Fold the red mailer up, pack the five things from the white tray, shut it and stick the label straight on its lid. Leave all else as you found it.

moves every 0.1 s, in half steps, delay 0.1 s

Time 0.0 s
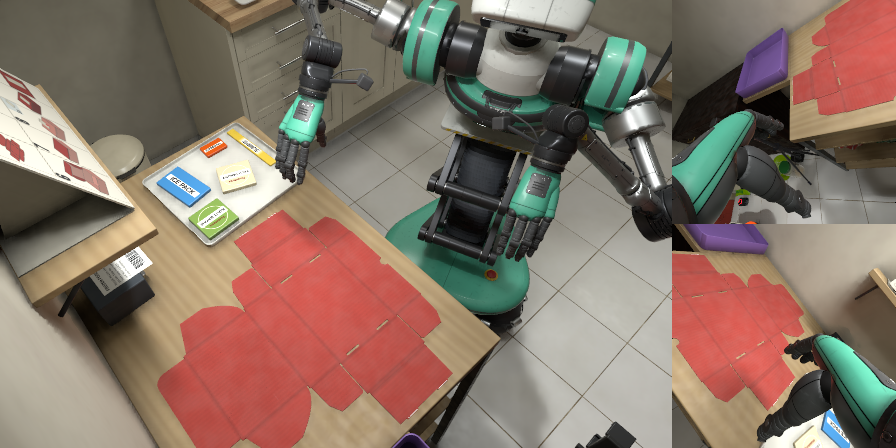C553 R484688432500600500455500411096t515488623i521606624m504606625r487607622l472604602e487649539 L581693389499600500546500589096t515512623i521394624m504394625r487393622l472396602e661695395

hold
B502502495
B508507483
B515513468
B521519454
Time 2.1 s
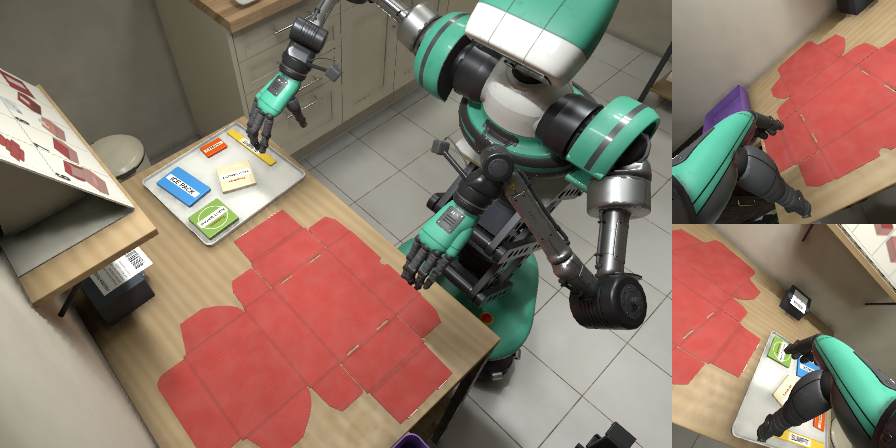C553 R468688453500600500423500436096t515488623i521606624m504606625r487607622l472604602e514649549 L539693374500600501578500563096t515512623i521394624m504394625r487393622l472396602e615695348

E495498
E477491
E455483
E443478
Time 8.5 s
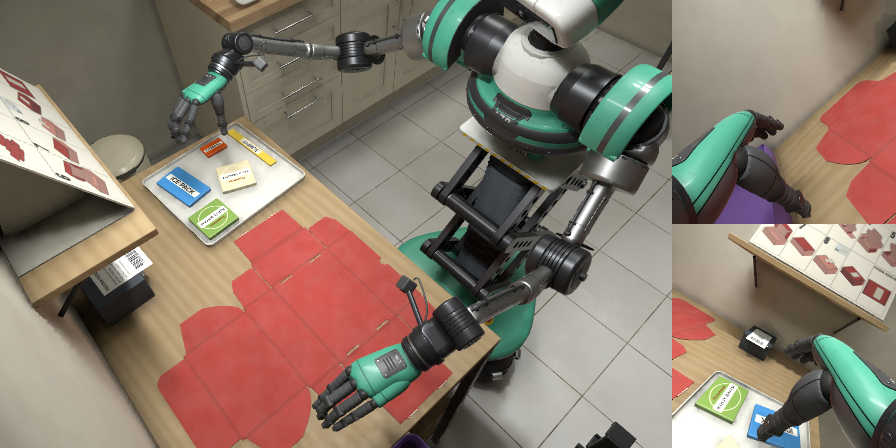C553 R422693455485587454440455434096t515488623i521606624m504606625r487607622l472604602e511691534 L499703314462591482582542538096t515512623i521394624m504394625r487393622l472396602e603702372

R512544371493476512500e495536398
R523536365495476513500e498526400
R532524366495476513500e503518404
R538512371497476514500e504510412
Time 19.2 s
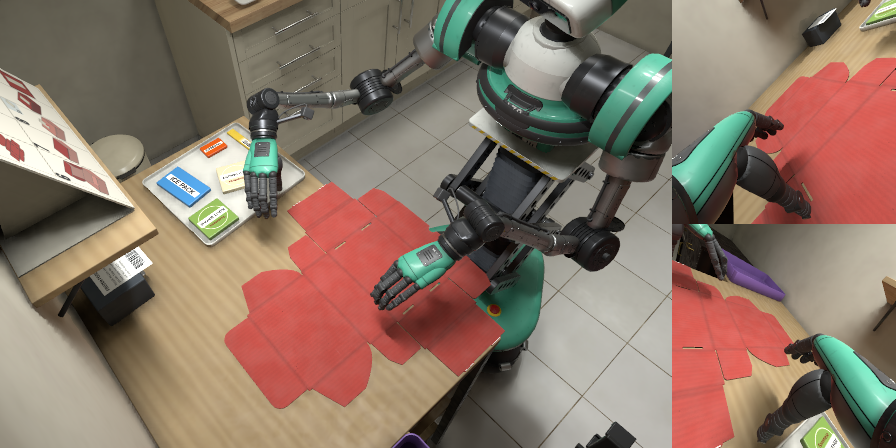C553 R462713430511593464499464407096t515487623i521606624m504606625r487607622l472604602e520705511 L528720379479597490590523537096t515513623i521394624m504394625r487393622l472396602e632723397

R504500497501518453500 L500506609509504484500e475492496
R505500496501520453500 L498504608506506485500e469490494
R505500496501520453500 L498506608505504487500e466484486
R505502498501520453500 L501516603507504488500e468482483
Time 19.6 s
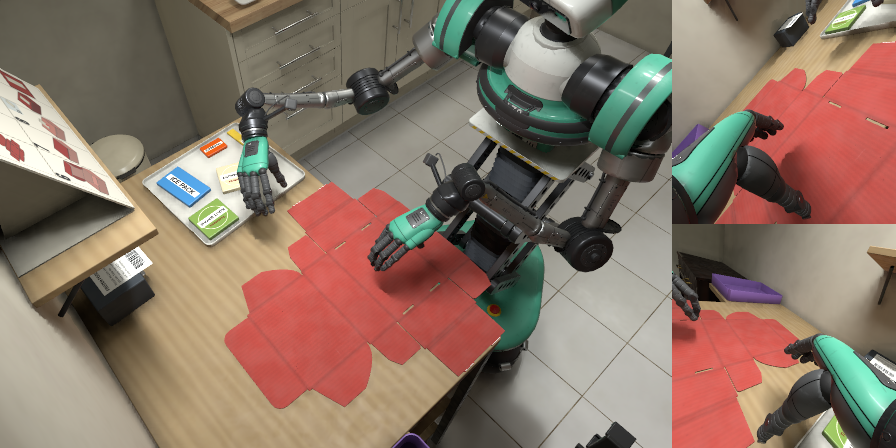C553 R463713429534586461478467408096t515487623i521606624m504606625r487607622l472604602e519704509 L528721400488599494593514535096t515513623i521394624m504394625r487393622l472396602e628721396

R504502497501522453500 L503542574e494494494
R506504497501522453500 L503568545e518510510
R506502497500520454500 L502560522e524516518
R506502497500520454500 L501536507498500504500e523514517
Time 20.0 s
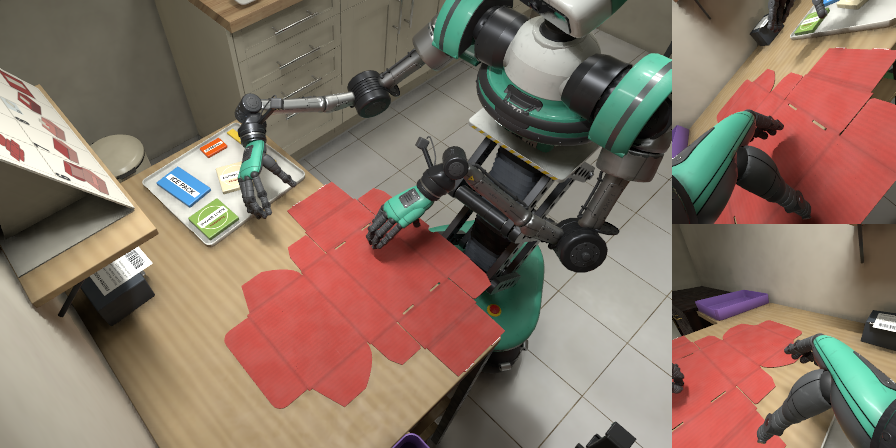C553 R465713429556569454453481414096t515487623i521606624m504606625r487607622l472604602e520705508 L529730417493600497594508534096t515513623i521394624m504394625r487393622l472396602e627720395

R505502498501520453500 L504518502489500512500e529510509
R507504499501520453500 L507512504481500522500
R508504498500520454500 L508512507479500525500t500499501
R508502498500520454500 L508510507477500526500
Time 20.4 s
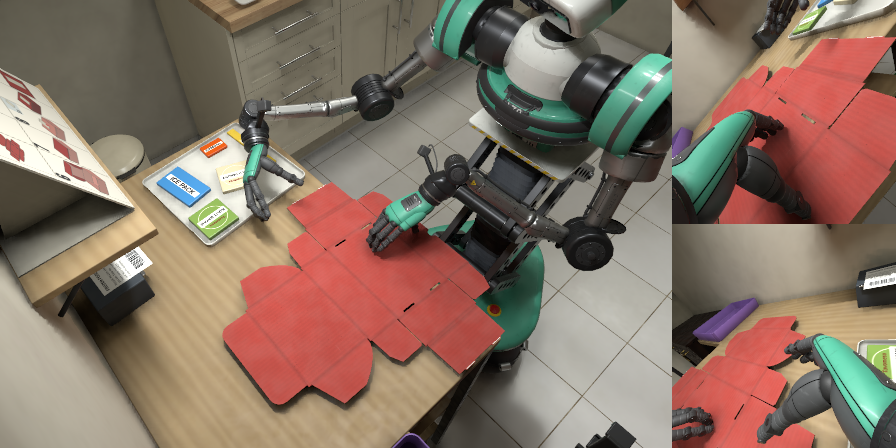C553 R467713428570543443436503423096t515487623i521606624m504606625r487607622l472604602e524709508 L529735418482598488592521533096t514513623i521394624m504393625r487393622l472396602e635723398

R510504499501520453500 L507512504476500528500
R508504498501520453500 L507512504476502528500t501499500
R508504498500520454500 L507514504477502526500
R508504498500518459500 L505514503480500523500
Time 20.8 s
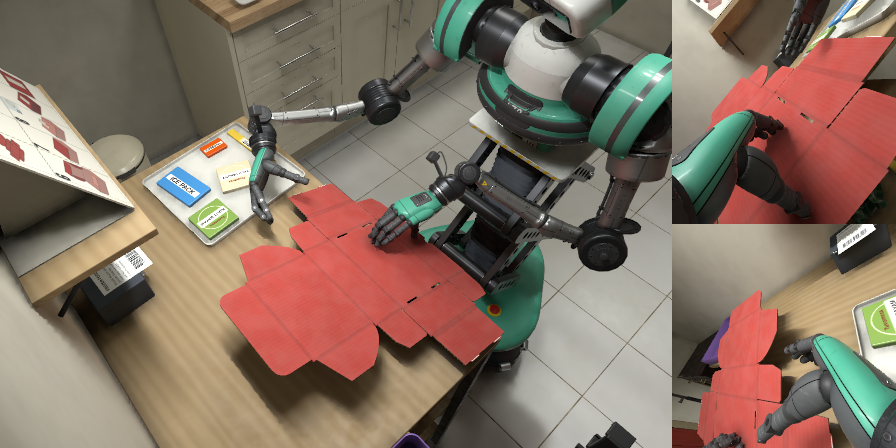C553 R469712427571518432430527434096t515487623i521606624m504606625r487607622l472604602e529714509 L530737419463588472585545527096t515512623i521394624m504393625r487393622l472396602e644724398

R505502498500510475500 L502510501488500514500t501500500m500502500
L500506500
Lt502501500m500503501
hold
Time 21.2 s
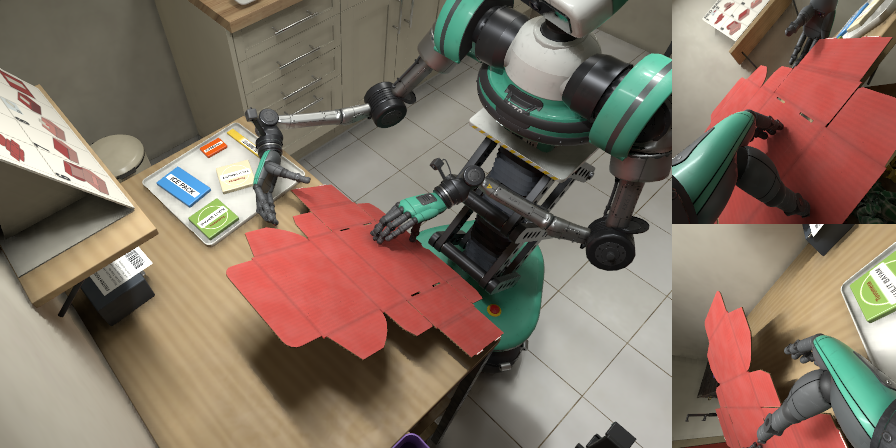C553 R470712426569506428431538438096t515487623i521606624m504606625r487607622l472604602e531715509 L530737419455582465581554523096t514511623i521394624m504393625r487393622l472396602e646724398

hold
Rt507500500 Lm501502501
R500500500t515499500
Lm501503501
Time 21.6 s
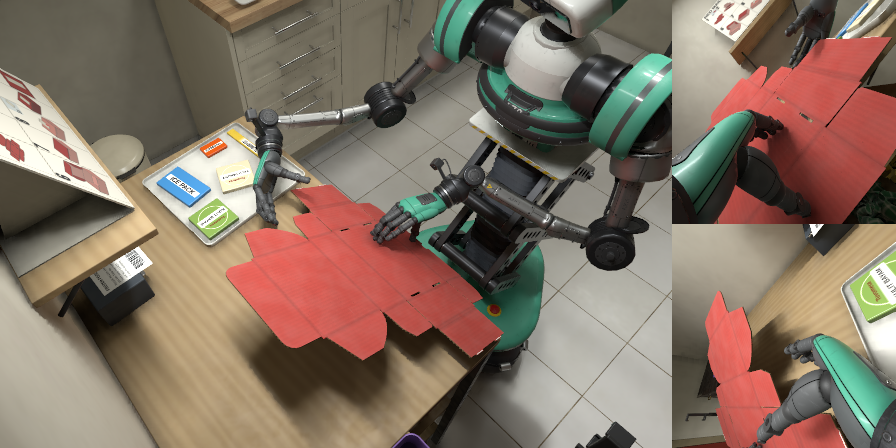C553 R470712426569507428431538438096t516487623i521606624m504606625r487607622l472604602e531715509 L530737419455582465581554523096t515512623i521394624m504393625r487393622l472396602e646724398

Rt512499499 Lt502500499
Rt513499498 Lm501503500
Rt512500498 Lt502499500
Rt510500498 Lt505498501
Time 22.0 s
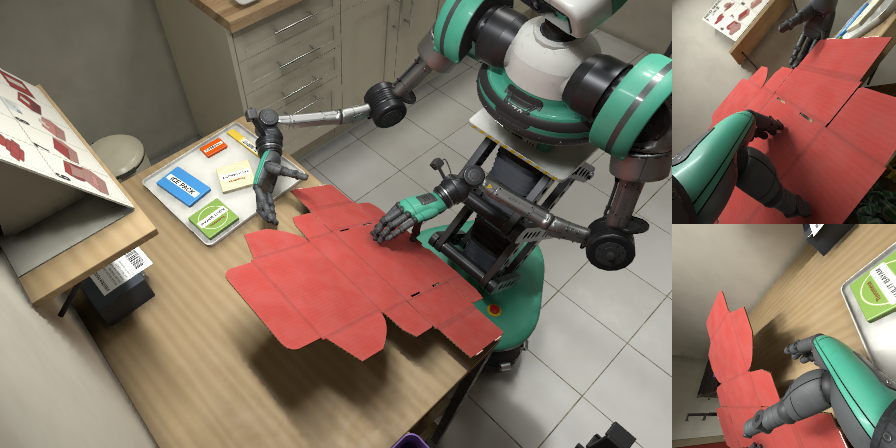C553 R470712426569507428431538438096t537486621i521606624m504606625r487607622l472604602e531715509 L530737419455582465581554523096t515512622i521394624m504394625r487393622l472396602e646724398

Rt510500498 Lt504497501
Rt508500498 Lt503496501
Rt509500498 Lt501496501
Rt511501497 Lm500502501
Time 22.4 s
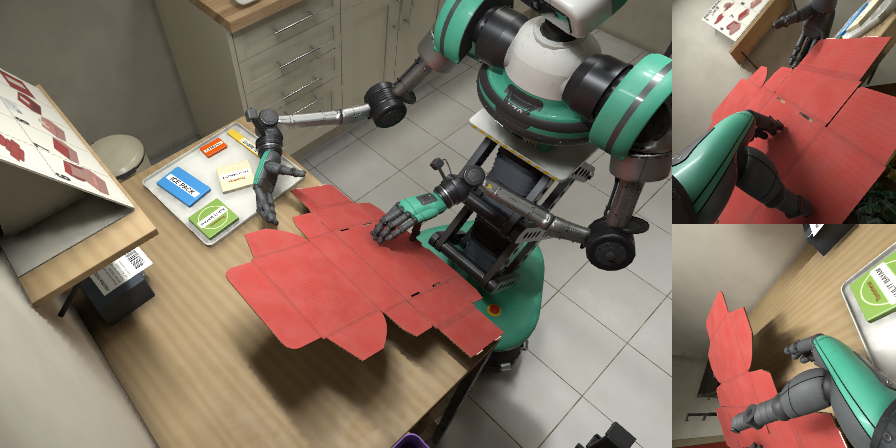C553 R470712426569507428431538438096t548486619i521606624m504606625r487607622l472604602e531715509 L530738419455582465581554523096t517511622i521394624m505394625r487393622l472396602e646724398

Rt510501497
Rt512501495 Lt500497501
Rt513501494 Lm500502500
Rt511501495
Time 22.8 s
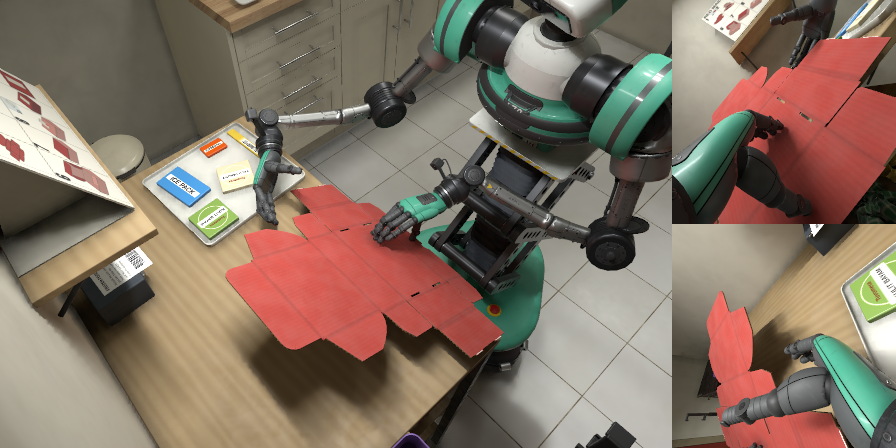C553 R470712427569507428431538438096t561487615i521606624m504606625r487607622l472604602e531715509 L530738419455582465581554523096t516511623i521394624m504394626r487393622l472396602e646724398

Rt509501496
Rt510502495 Lt500497500
Rt511502493
R511504481498496499500t512503492 Lm499502501
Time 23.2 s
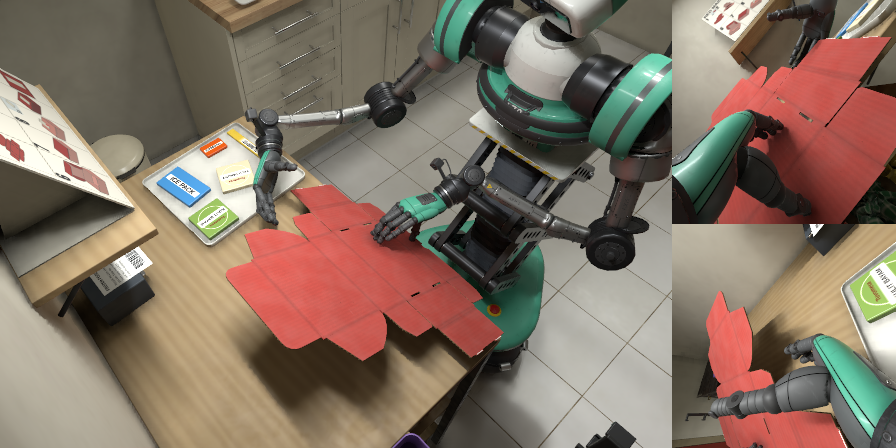C553 R470712426569507428431538438096t575489608i521606624m504606625r487607622l472604602e531715509 L530738419455583466581554523096t516511623i521394624m504394625r487393622l472396602e646724398

R530512450497488496500t510503493
R539512432495480493500t508503494 Lt500498501
R539510432492470489500t508503493
R538508434492466489500t508503493 Lm500502500
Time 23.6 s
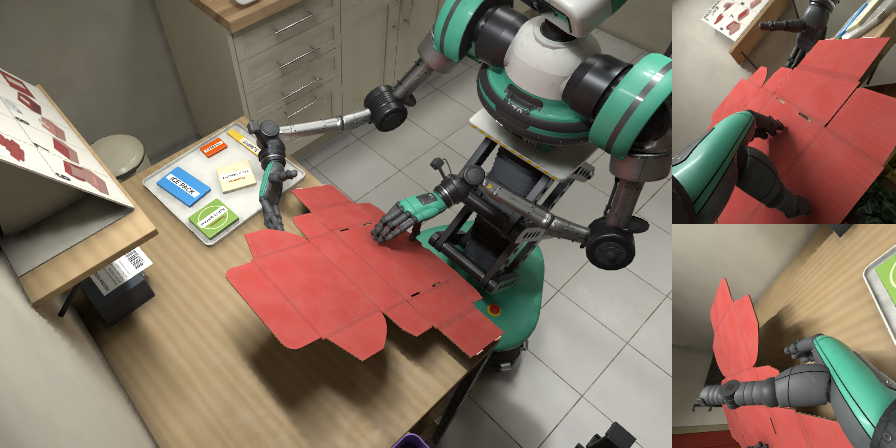C553 R475714418575503434438538432096t589493599i521606624m504606625r487607622l472604602e530714503 L530738419455583466581554523096t516510623i521394624m504394626r487393622l472396602e646724398

R538506434492466489500t507502494
R536504442493472492500t506502494 L501504498503498495500e494498494
R531502455496484495500t507503493 L507504504510498485500t499498500
R521504475 L505502503515498476500
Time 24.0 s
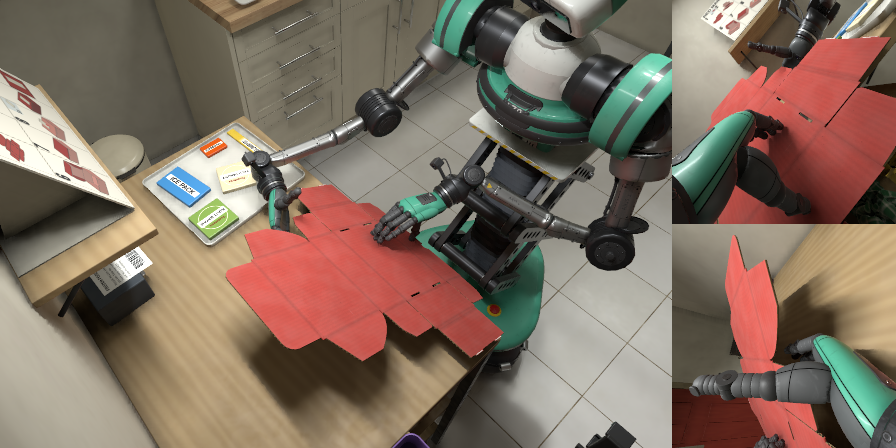C553 R484715405589493454460538416096t598496590i521606624m504606625r487607622l472604602e524705490 L531738419456583466582552524096t516509623i521394624m504393625r487393622l472396602e645724398

R508504493 L500498500521498470500
R502502501 L496496495524498468500m501503501
R500502500 L494498494524498468500t501501500
R500502500 L493502492524500465500t501503500
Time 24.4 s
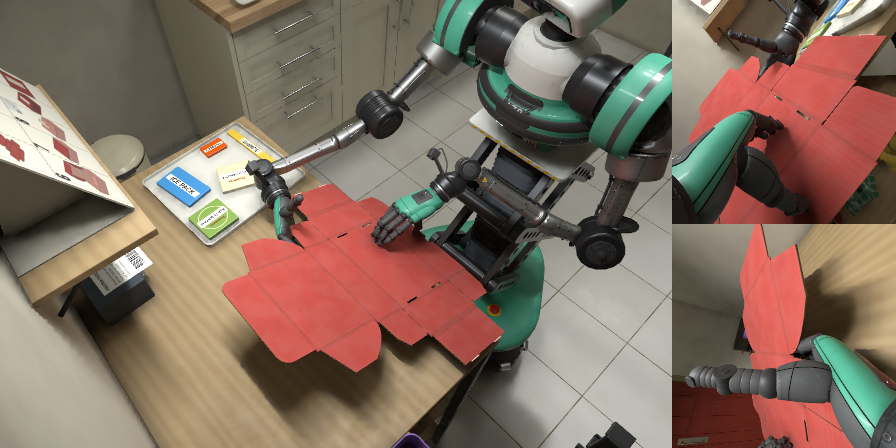C553 R487715402590492456462538415094t603498585i521607624m504606625r487607622l472604602e525705488 L531736420476595480590529532096t515508623i521394624m503393624r487393622l472396602e637724400

R502502501 L493506492525500463500t500504500e446490495
L493510492527500462500e442480477
R500502500 L494514490528500461500t500502500m502503503e441470466
L496516491521500466500e455474473
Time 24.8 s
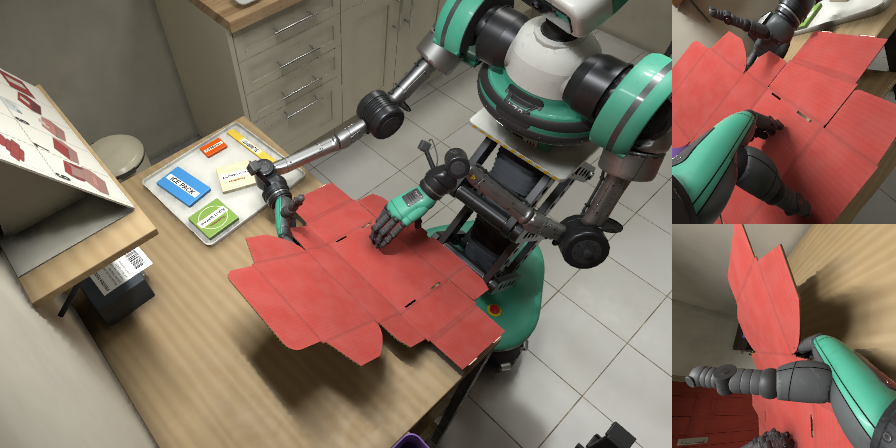C553 R487716402590492456462538416094t603498585i520608623m504606625r487607622l472604602e525706488 L531734420494600494594508534096t515512623i521394624m503394624r487393622l472396602e628722398

Lm502502503e477486488
L503518499507500488500
L504518500
Lm501501503
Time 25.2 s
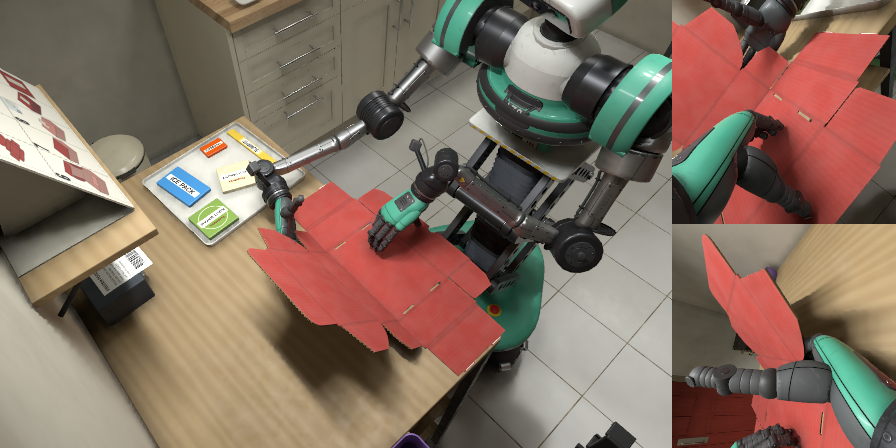C553 R487716402590492456462538416094t603498585i520608623m504606625r487607622l472604602e525706488 L530734419504600501594496534096t515513623i521394624m504395625r487393622l472396602e623719394

hold
Lt504499500
Lt516492501
Lt516482502
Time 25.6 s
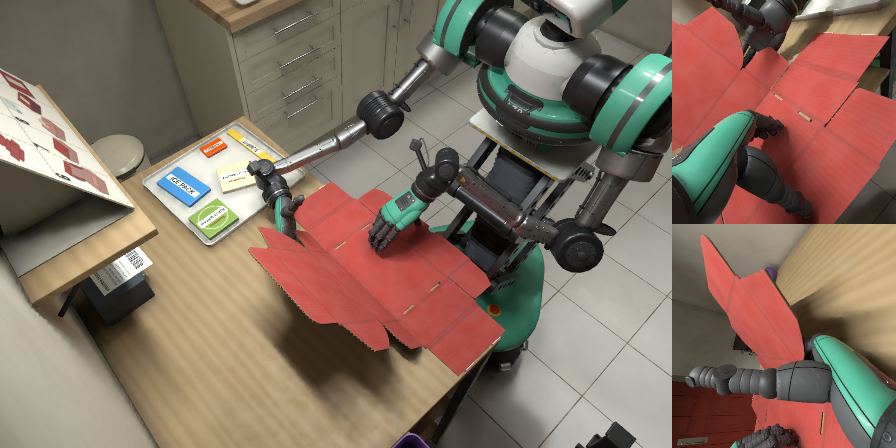C553 R487716402590492456462538416094t603498585i520608623m504606625r487607622l472604602e525706488 L530733419504600501594496534096t518511623i521394624m504394626r487393622l472396602e623719394

Lt512472503
Lt508470500
Lt506468495
Lt506468492
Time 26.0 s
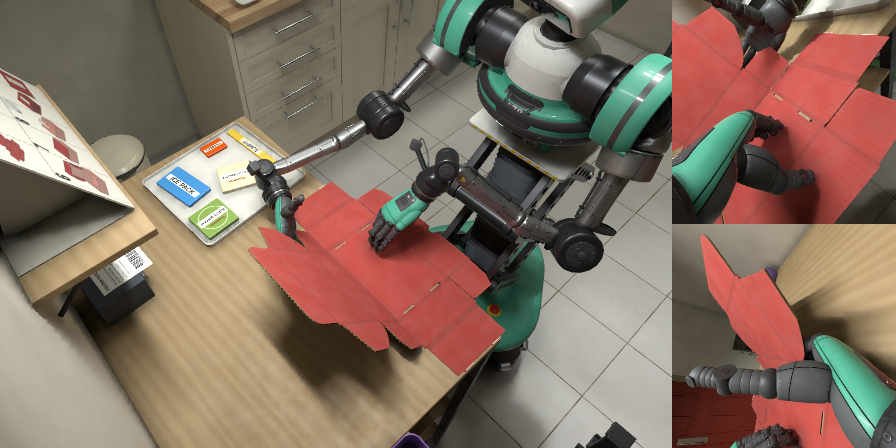C553 R487716402590492456462538416094t603498585i520608623m504606625r487607622l472604602e525706488 L530733419504600501594496534070t535480625i521394624m504394626r487393622l472396602e623719394

Lt503470488
Lt502472485
Lt500474482
Lt498478481
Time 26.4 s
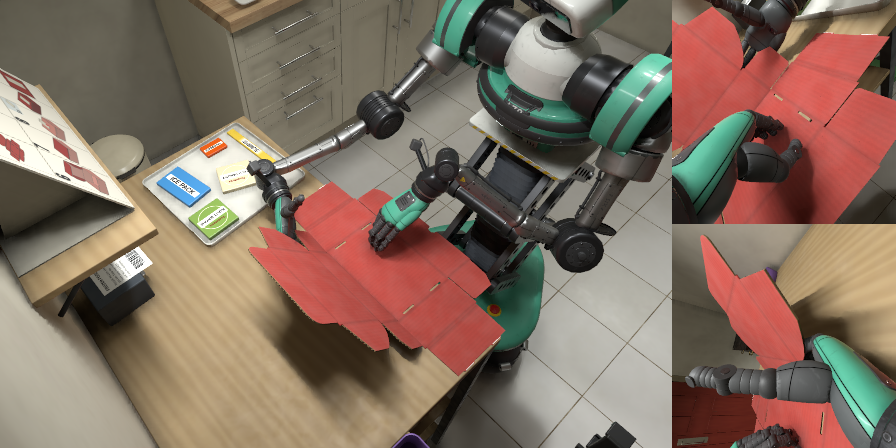C553 R487716402590492456462538416094t603498585i520608623m504606625r487607622l472604602e525706488 L530733419504600501594496534028t539438608i521394624m504394626r487393622l472396602e623719394

Lt497482482
Lt499487484
Lt505492488
R507500508494498506500 L503526499501500498500t507496492
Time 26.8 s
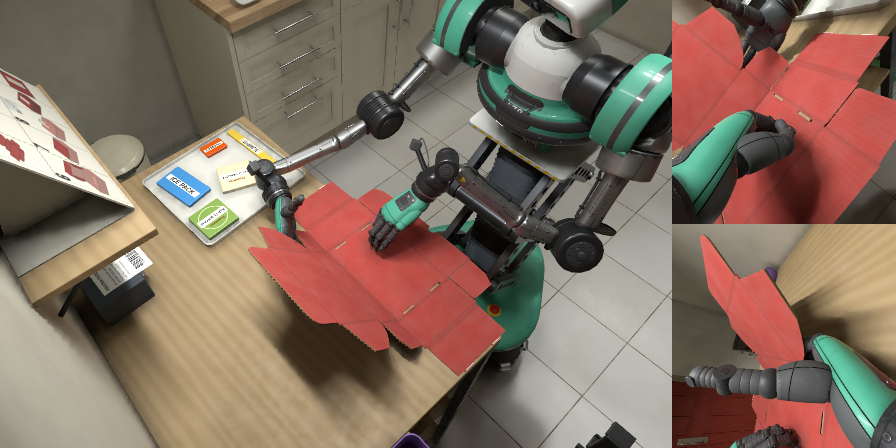C553 R487716402590492456462538416094t603498585i520608623m504606625r487607622l472604602e525706488 L530733419504600501594496534009t539419588i521394624m504394626r487393622l471396602e623719394

R519500519486494517500 L504534500496500511500t506498495
R528502529480492523500e516526529 L506540501493500521500t504499497
R529508530478492527500e516526534 L506544501492502523500t503499498
R528514529479492530500 L504544500490502522500
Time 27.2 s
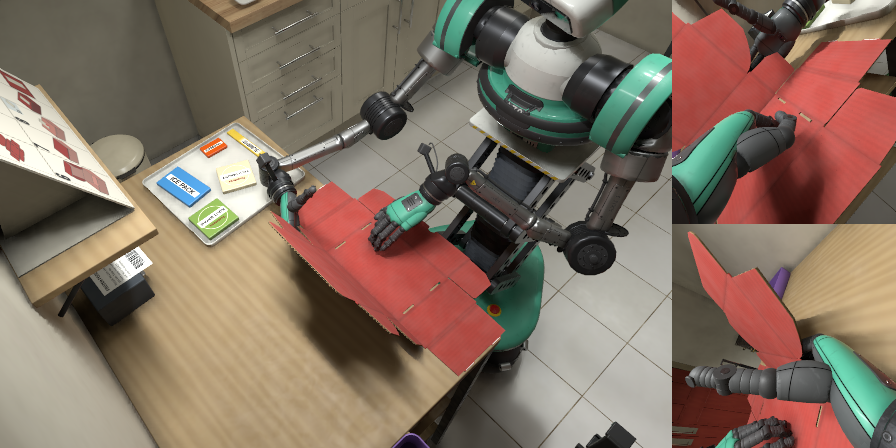C553 R492716407592500460461523411095t603498585i521609623m504606625r487607622l472604602e528709491 L530736419487599495593514534005t547416581i521394624m505396627r487393622l472399604e630720393

R527518526478492531500 L503546499492500523500
R525520525476492535500 L501546498491500525500t500500499
R522520523475492537500 L501544498491502525500
R520522522477490538500 L501538498492502519500
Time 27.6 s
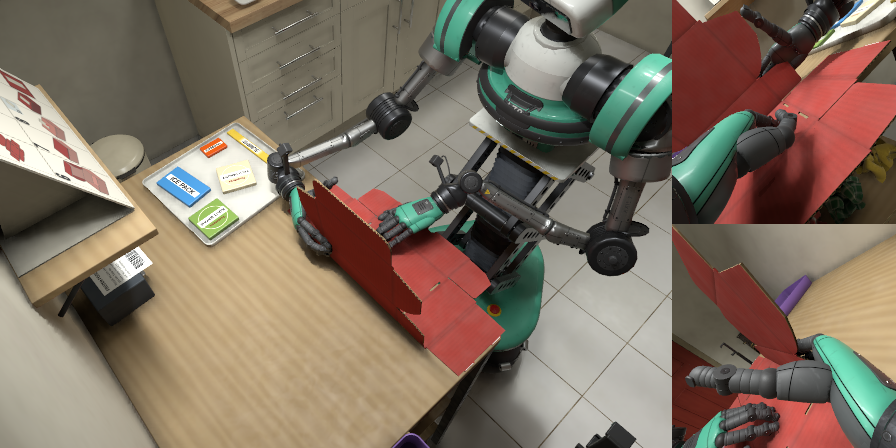C553 R498720413592517464464497407095t603498585i522609623m504607625r487607622l472604602e532714497 L530741419462592486586540532008t548415580i521393624m505390626r487393622l473398604e643722394

R518524521477488538500 L501534498495500513500t499500500
R515524519476488539500 L501528498497500505500t499500499i500503501
R511524517478490540500 Lm500508502
R510526515479488539500 Li500505502
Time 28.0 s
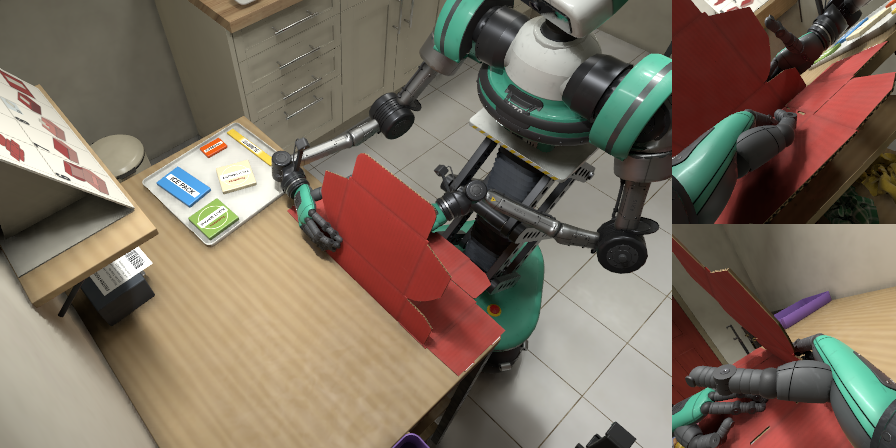C553 R501725417586538465476471408095t603498585i522609623m504608625r487607622l472604602e534717499 L530744419450585482580553529011t547415579i521391623m505388626r487392621l471396602e650723395

R508526514481486540500 L498518499504500493500t500500499
R505526512482484541500m500498500 Lm501510502r500501500
R503526511482484541500 Lt499500499r501500500
R501526510483486539500 Lt499500499r500499500
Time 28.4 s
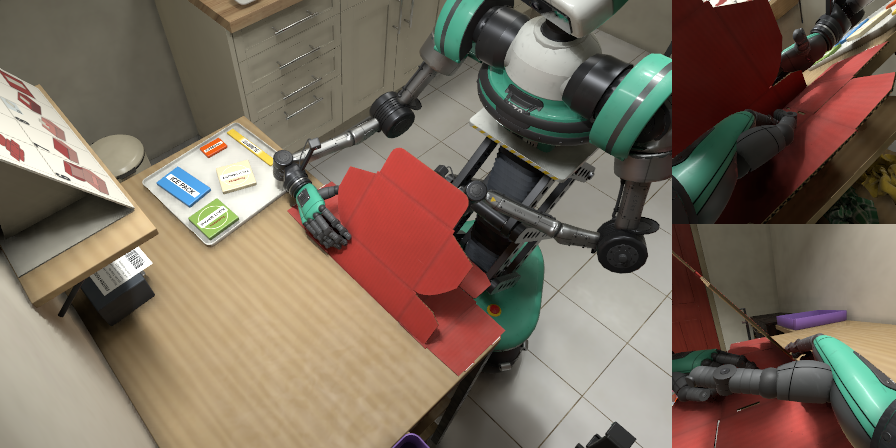C553 R503731420575557466497452412095t603498585i522609623m504608625r487607622l472604602e535717501 L530744419450585482579553529011t547416578i521391623m505388625r487392621l471397603e650723396

R502522508485488535500
R499512502493496517500 Lt501500502r500501500
R495498493499506490500 Lt502499502
R491486484502514471500
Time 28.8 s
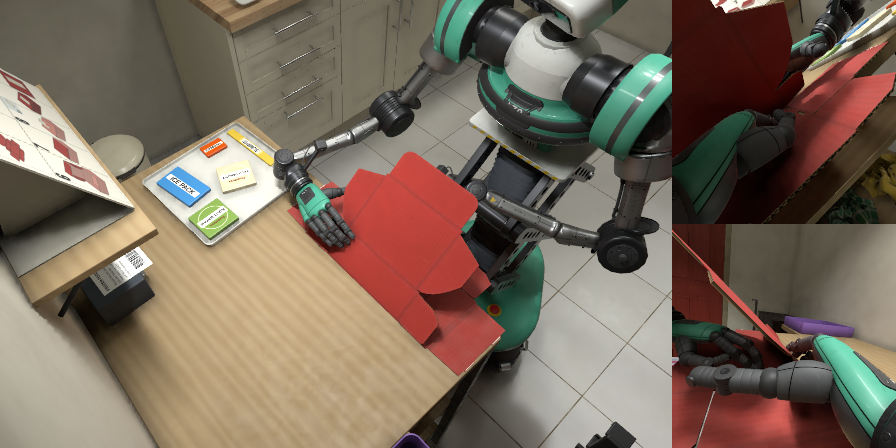C553 R502733420565566464510445417096t603498585i521611622m504609624r487607622l472604602e535717502 L530744419450585482579553529011t547415579i521391623m505388625r488392621l471397603e650723396

R486480476505518462500
R479478472509518459500
R473480470512518461500
R472482471520516472500e486490497
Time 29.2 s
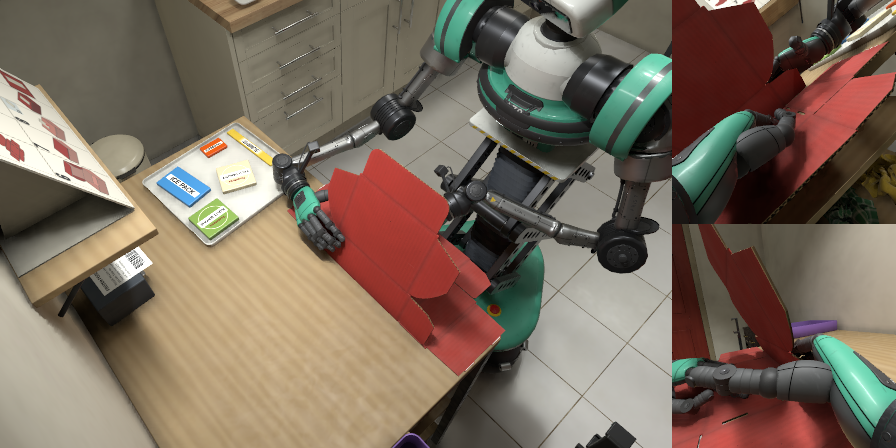C553 R499728415576548457484449415094t603498585i521607624m504606625r487607622l472604602e535717499 L530744419450585482579553529010t548415579i521391623m505388625r488392621l471397603e650723396

R473484483528512486500 Lt501500500
R473486492534508496500
R474486493537506500500
R466488500534506500500
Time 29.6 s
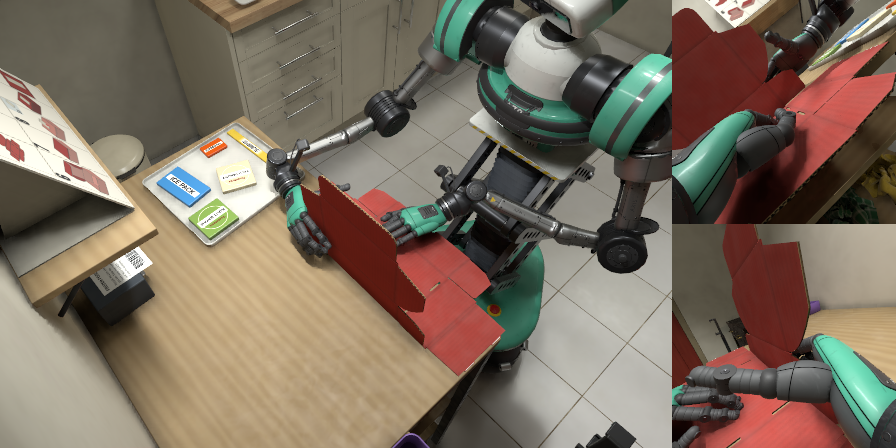C553 R494725412578549461473471408093t603498585i521606624m504606625r487607622l472604602e531714499 L530744419450585482579553529010t549414579i521391623m505388625r488392621l471397603e650723396

R451492510529506502500
R437496532518512510500
R428498557505520523500
R434498580499526531500
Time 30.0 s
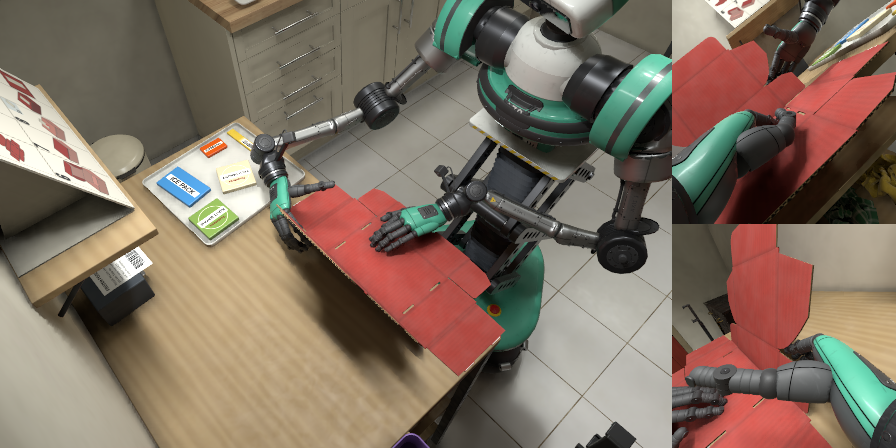C553 R482723417572560465466486407093t603498585i521606624m504606625r487607622l472604602e524708500 L530744419450585482579553529010t549415579i521391623m505388625r488392621l471397603e650723396

R453494595498526533500
R489492599500526534500 Li501505502
R530490596500524534500
R547490580499520527500 Lm500509502
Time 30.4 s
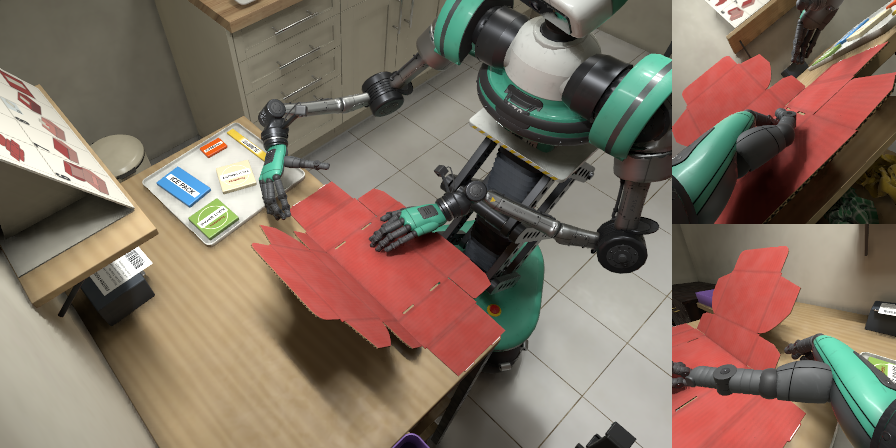C553 R475722437546575452453474415093t603498585i521606624m504606625r487607622l472604602e530714518 L530744419450585482579553529010t549415580i521391623m505388625r488392621l471397603e650723396

R542492557499514518500
R524496531500508509500
Lr500501501
hold
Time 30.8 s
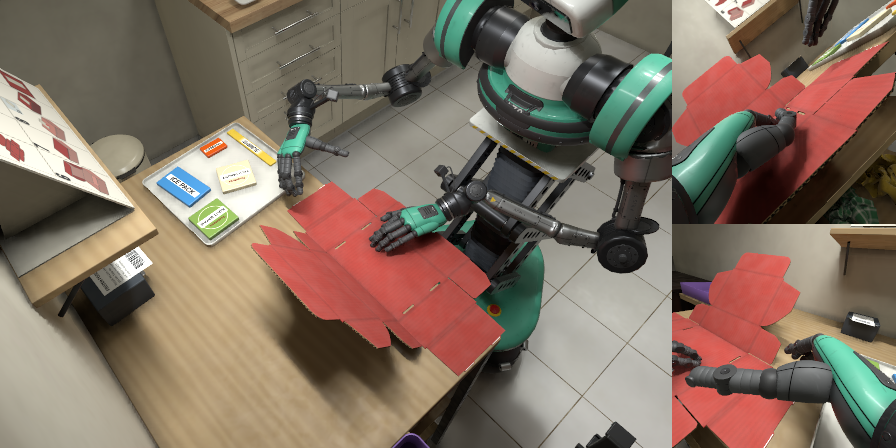C553 R482721448531579447449467421093t603498585i521606624m504606625r487607622l472604602e545719534 L530744419450585482579553529010t549415580i521391623m504388625r488392621l471397603e650723396

hold
Lt499500500r500501500
R500502500500500500500 Lm501509503
Rt492503510i501507497m500491500r500495500l500494503 Lr499500500
